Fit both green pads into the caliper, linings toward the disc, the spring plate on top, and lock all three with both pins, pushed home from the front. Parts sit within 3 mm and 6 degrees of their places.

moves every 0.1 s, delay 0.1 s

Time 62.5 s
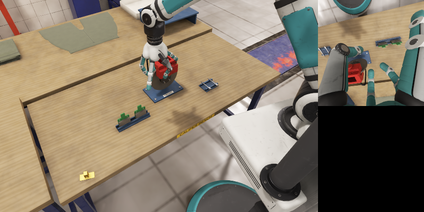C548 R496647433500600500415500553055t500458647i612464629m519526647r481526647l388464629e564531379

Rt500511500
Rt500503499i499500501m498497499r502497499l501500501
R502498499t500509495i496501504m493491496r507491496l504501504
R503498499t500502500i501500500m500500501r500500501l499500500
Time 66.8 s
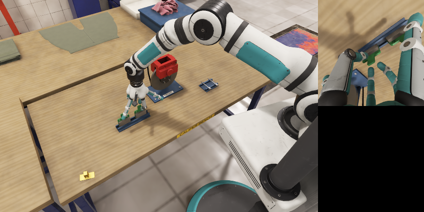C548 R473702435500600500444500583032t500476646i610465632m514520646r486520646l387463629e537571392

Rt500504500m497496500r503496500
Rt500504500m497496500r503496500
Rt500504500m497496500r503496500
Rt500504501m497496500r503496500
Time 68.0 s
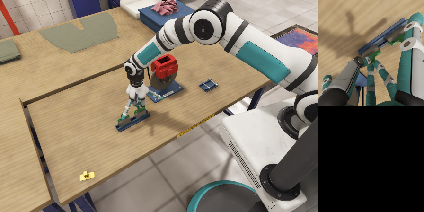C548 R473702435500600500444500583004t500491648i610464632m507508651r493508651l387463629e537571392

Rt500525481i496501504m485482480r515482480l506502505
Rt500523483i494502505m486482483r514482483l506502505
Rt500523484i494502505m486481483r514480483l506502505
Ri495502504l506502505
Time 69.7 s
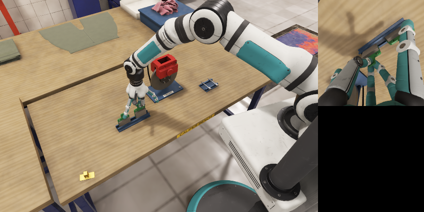C548 R473700435500600500444500583001t500493646i600467640m506508648r494508647l410471645e537570392

R501477499
R502478499
R501478500
R502478500t500523483m486481484r514481484
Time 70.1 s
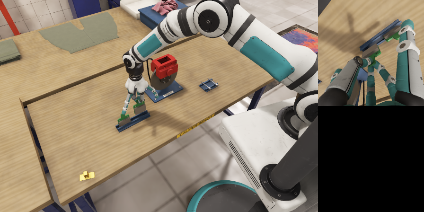C548 R473691435500600500444500583001t500493646i600467640m506508648r494508647l410471645e539565390

R501480500
R501486499
R501492499
hold
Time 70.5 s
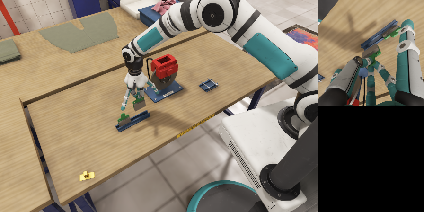C548 R473685435500600500444500583001t500493646i600467640m506508648r494508648l410471645e541561389

hold
hold
R502488499
R502477500
R502466502
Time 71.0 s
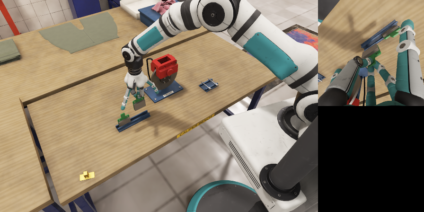C548 R473683435500600500444500583001t500493646i600467640m506508648r494508648l410471645e542559389

R504462503
R505459505
R505459507
R506460509
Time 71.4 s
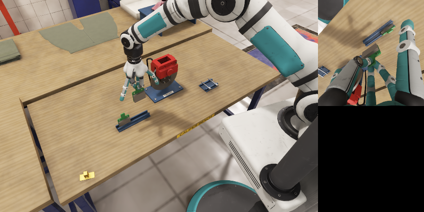C548 R474668436500600500444500583001t500493646i600467640m506508648r494508648l410471645e546552387

R508461512
R511463516
R513465520
R514467523t500524482
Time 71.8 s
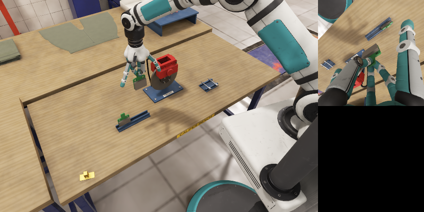C548 R477652442500600500444500583001t500493646i600467640m506508648r494508648l410471645e551545387

R515471524500499499500
R517474526
R519477528
R520481530
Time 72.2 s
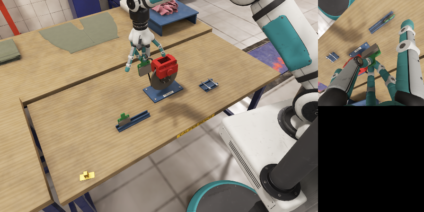C548 R482640452500600500444500583001t500494646i600467640m506508648r494508648l410471645e556543389

R520486532
R520490533
R521491534
R521493533
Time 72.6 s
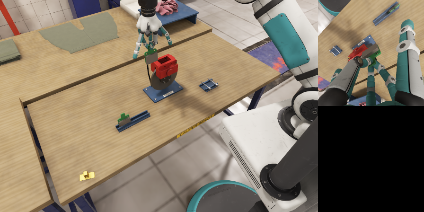C548 R490634466500600500444500583001t500494646i600467640m506508648r494508648l410471645e559545395

R521494533
R522495533
R521495533
R517497526
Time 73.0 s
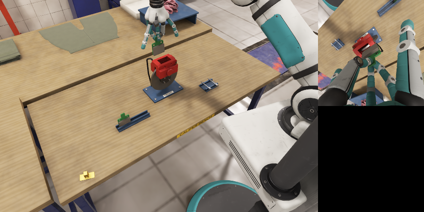C548 R499632481500600500444500583001t500494646i600467640m506508648r494508648l410471645e561550402

R511498517m486482485r514481485
R506498507
hold
R501498499
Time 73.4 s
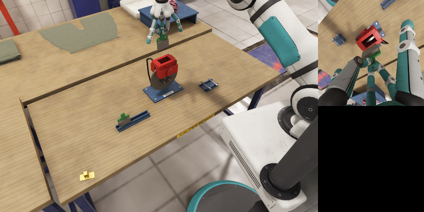C548 R503632489500600500444501583001t500494645i600467640m505508648r494508648l410471645e563555407

hold
hold
hold
hold
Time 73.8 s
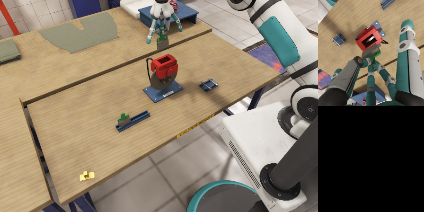C548 R503632489501600500444500583001t500494645i600467640m505508648r494508648l410471645e562555407

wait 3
R503502498500500501500
R503507498501500502500
R503511498
R502513498502500501500
R502515498502500502500
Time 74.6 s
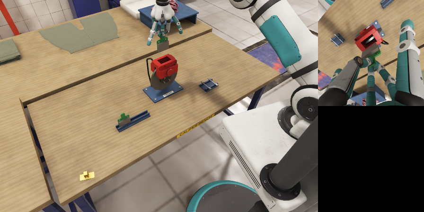C548 R504635489499600501444499583001t500494645i600467640m505508648r494508648l410471645e563554406

R503514498502501502500
R504514498502501502500
R503513498502500502500
R502510498
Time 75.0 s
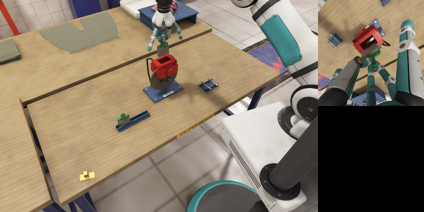C548 R504642489497600504444495583001t500494645i600467640m505508648r494508648l410471645e564552406

R502506498501500501500
hold
R502499499
Rt500524481
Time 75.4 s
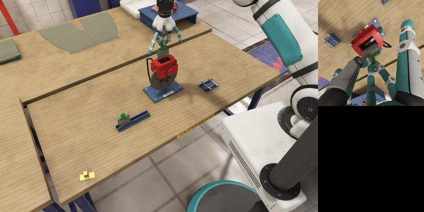C548 R504646488495600505444493583001t500494645i600467640m505508648r494508648l410471645e564552405

hold
R502499499
R502500499
R501502499
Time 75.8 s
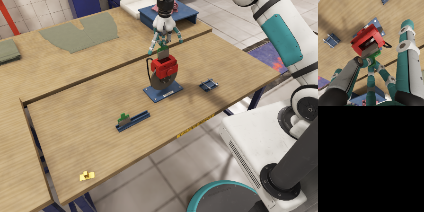C548 R504646488495600505444493583001t500494645i600467640m505508648r494508648l410471645e564552405

R501504499
R501506499
R502506499
R502506499
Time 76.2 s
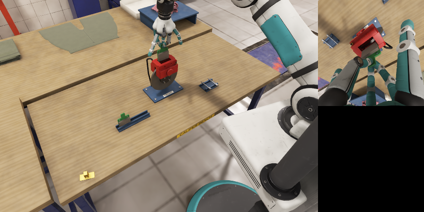C548 R504649488495600505444493583001t500494645i600467640m505508648r494508648l410471645e564553406

R501505499
R501505499501500501500
R501504499502500502500
R502502499503500502500
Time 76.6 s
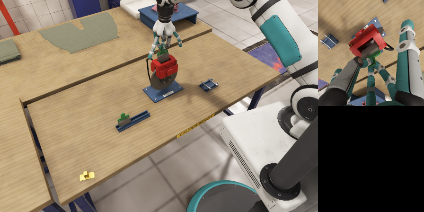C548 R504652488494600506444492583001t500494645i600467640m505508648r494508648l410471645e563553406

R502500499503500502500
R502500499503500502500
R502500499503500502500
R502500499503500502500
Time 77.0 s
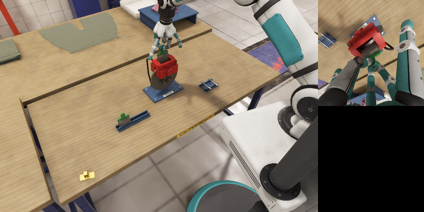C548 R504653488492599510445487582001t500495645i600467640m505509648r494508648l410471645e564551405

hold
R501498499501500501500
hold
hold
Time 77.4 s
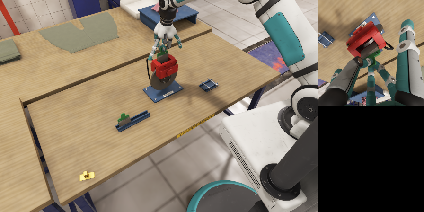C548 R504653488490599513445484582001t500495645i600467640m505509648r494509648l410471645e565549404

Rm486482485r515480483
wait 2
R502498499501500500500
R502499499501500501500
R502499498502500501500
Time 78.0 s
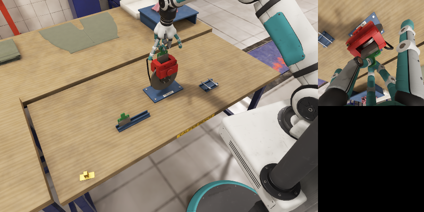C548 R504653488490599513445483582001t500495645i600467640m505509648r494509648l410471645e565549404

R502499499502500501500
R501499499502500502500
R501500499502500502500
R501501499
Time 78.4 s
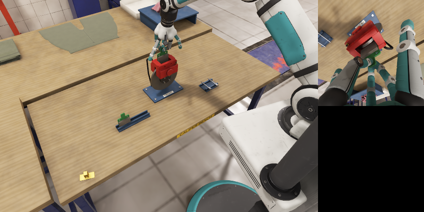C548 R504654488488598516445480581001t500495645i600467640m505509648r494509648l410471645e566548403

R501501499
R502503499
R502503499
R502502499
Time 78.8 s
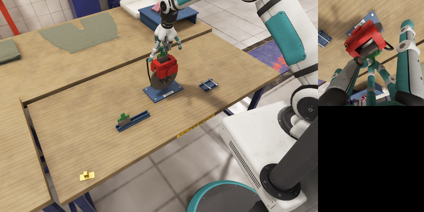C548 R504655488487598517445479581001t500495645i600467640m505509648r494509648l410471645e566548403

R501502499
R501502500
R502502500
R502501499
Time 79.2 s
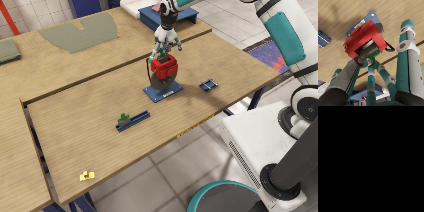C548 R504657488487598517445479581001t500495645i600467640m505509648r494509648l410471645e565549404

Rt499522483
R501499499
hold
hold
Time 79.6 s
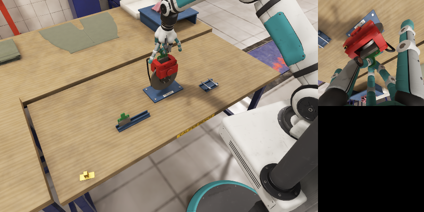C548 R504658488487598517445479581001t500495645i600467640m505509648r494509648l410471645e565549404

R502500499
R502502499
R501504499
R501505499
R501505499
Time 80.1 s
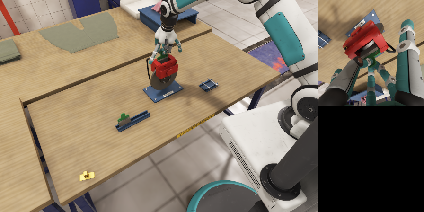C548 R504659488487598517445479581001t500495645i600467640m505509648r494509648l410471645e565549404

R502505499
R501505499
R501505500
R501503500
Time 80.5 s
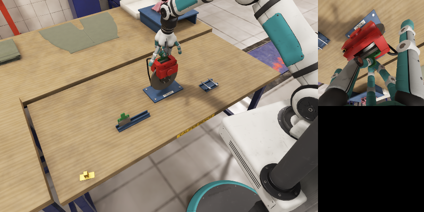C548 R504662488487598517445479581001t500495645i600467640m505509648r494509648l410471645e564551405

R501502500
hold
hold
hold
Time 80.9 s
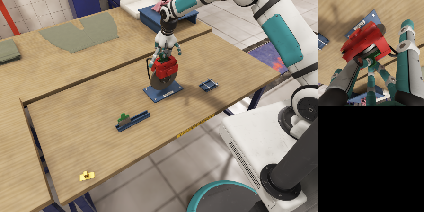C548 R504664488487598517445479581001t500495645i600467640m505509648r494509648l410471645e564552405

Rt500512492m492490493r508489492
Rt500499500m500499500r500499500
Rm500501500r500501500
Rr500501500
Rt500501499m500501499r500501499
R502499499t500500499
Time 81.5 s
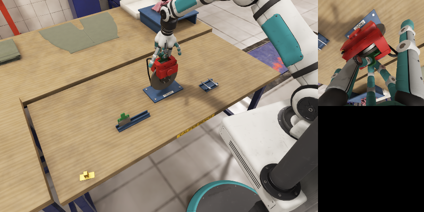C548 R504663488487598517445479581006t500492646i600467640m507510649r493510649l410471645e564552405

Rt500496499i501500499m502504499r498503499l498500499
Rt500490500i506498495m504505499r496505499l489496494
Rt500487501i505498496m505507499r495507499l487496492
Ri512496490l484495490
Rt500496501l487496490
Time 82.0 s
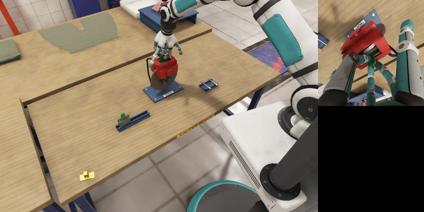C548 R504664488487598517445479581019t500482646i601467639m510515647r490514647l402468640e564551405

Ri508498493l491497493
Ri507498494m501500500l495498495
Ri504499496
hold
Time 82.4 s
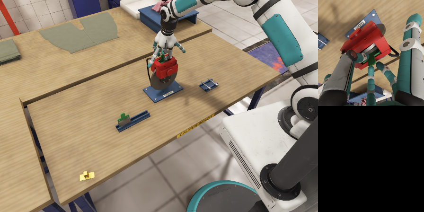C548 R504664488487598517445479581027t500478647i609465633m512518647r487518647l389464631e564551405

Ri504499496l499500499
Ri504499496l499500500
R501495499i504499496
R501488499499500499500i504499496
R501479498497500498500
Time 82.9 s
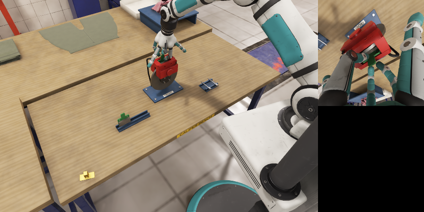C548 R504663488487598517445479581027t500478647i610464632m513517647r487518647l387463629e564551405

R501473497495499496500
R501472495494496495500
R501476493494493495500
R501482492495493496500
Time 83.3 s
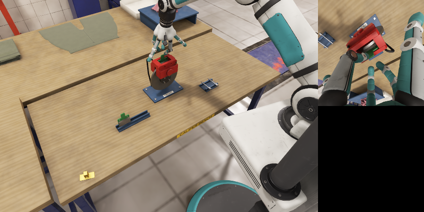C548 R504654487492599510443487581027t500478647i610464632m513517647r487518647l387464629e564550404

R501489493496495497500
R501494495498497498500
R501497498499498499500
hold
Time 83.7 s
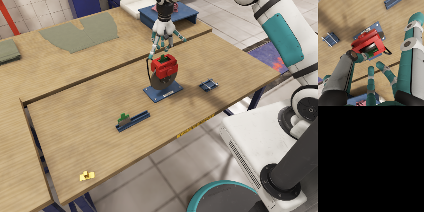C548 R504649484496600504436494577027t500478647i610464632m513517647r487518647l387464629e564550404

hold
R498499496500496500500t500499500m501501500r499501500
R494499492500491500500t500497500m502503500r498502500
R489498488500486500500
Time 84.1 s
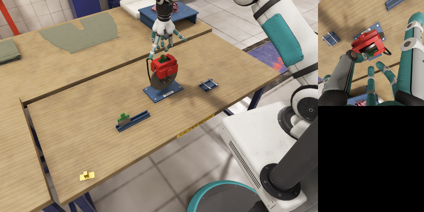C548 R504648484497600504434495575028t500478647i610464632m513518647r487518647l387464629e563551404

R488498486499483499500
R487499485499481499500
R487499485499481499500
R487499485500482499500
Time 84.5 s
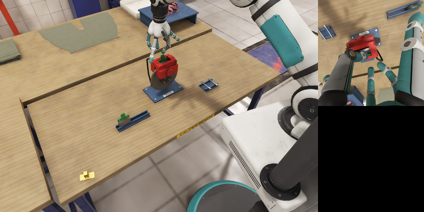C548 R498648478497600502418496557033t500475647i610464632m515520647r485520647l387464629e561551402

R487499485500482500500
R488498485500482500500
R488498486499481499500
R487499485499481499500
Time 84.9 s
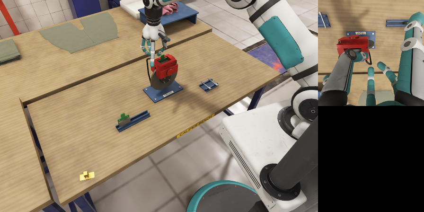C548 R492648472498600501406497533033t500475647i610464632m515520647r485520647l387464629e558551400

R487500485500482500500
R488499485500482500500
R489498485500482499500
R489498485500482499500
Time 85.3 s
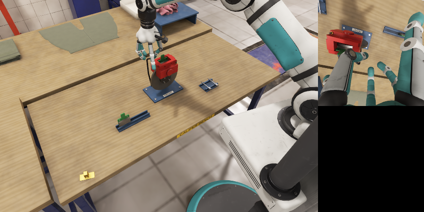C548 R486648466499600500400499506033t500475647i610464632m515520647r485520647l387464629e555551398

R488499485500481500500
R488499485500481500500
R489499485500482500500
R489499485500482500500
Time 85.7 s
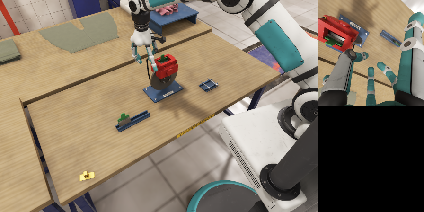C548 R481648460500600500402500478033t500475647i610464632m515520647r485520647l387464629e552551395

R490499485500482500500
R490499485500482500500
R490499485500482500500
R490499484500481500500
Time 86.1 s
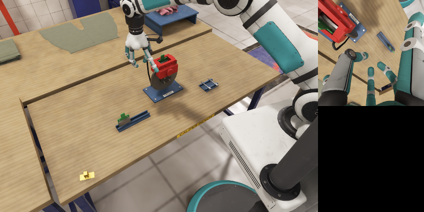C548 R476648454500600500412500453033t500475647i610464632m515520647r485520647l387464629e550551392

R490500484500481500500
R490502484500482501500
R490504483500482501500
R491505483500482500500
